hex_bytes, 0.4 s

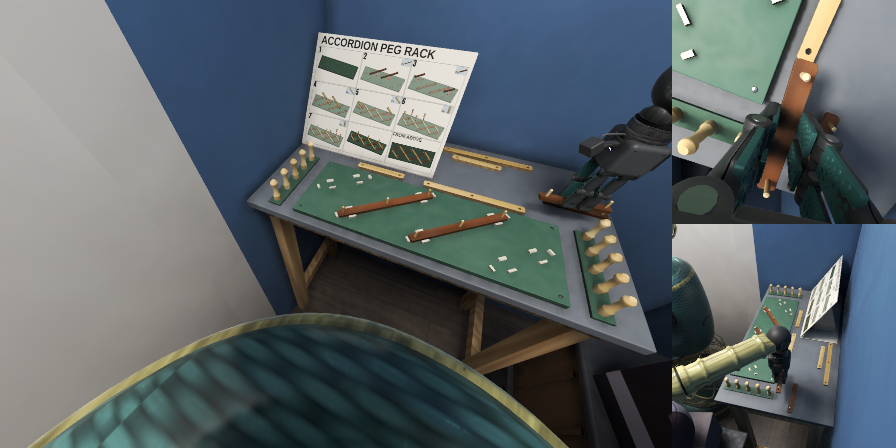R 528 372 381, 1 100 0, 33 0 94, 19. Base. Camera 437, 0 77 64, 100 0 0

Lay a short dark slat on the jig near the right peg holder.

B825AC7DD7F9815495FFF800800800
